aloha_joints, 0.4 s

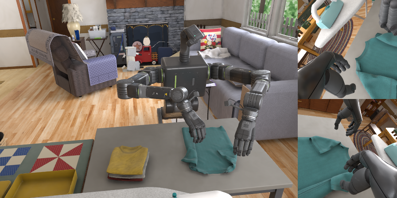R joints 106 32 -89 92 80 -63 30, 581 -54 909, -5 0 -100, 83 56 -4, 30, tips 15 24 125, 21 69 125, 4 69 125, -12 70 122, -28 72 109. L joints 107 27 -96 65 97 -56 4, 676 113 896, -5 1 -100, -82 57 5, 44, tips 15 -18 124, 21 -76 125, 4 -76 125, -13 -77 121, -27 -79 110. Torso joints 183. Base. Camera 1477 -327 1547, -90 6 -42, 8 100 -4
[1.871, 0.468, -1.681, 1.136, 1.686, -0.979, 0.070, 0.45, 0.015, -0.018, 0.124, 0.021, -0.076, 0.125, 0.004, -0.076, 0.125, -0.013, -0.077, 0.121, -0.027, -0.079, 0.110, 1.849, 0.552, -1.559, 1.609, 1.397, -1.091, 0.529, 0.31, 0.015, 0.024, 0.125, 0.021, 0.069, 0.125, 0.004, 0.069, 0.125, -0.012, 0.070, 0.122, -0.028, 0.072, 0.109, 0.183, 0.000, 0.000, 0.000]

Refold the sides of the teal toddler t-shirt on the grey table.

[1.856, 0.516, -1.633, 1.178, 1.733, -0.981, -0.089, 0.46, 0.015, -0.017, 0.124, 0.021, -0.077, 0.125, 0.004, -0.076, 0.125, -0.013, -0.077, 0.121, -0.027, -0.079, 0.110, 1.867, 0.590, -1.530, 1.823, 1.411, -1.084, 0.519, 0.31, 0.015, 0.025, 0.125, 0.021, 0.069, 0.125, 0.004, 0.068, 0.125, -0.012, 0.070, 0.122, -0.028, 0.072, 0.109, 0.183, 0.000, 0.000, 0.000]
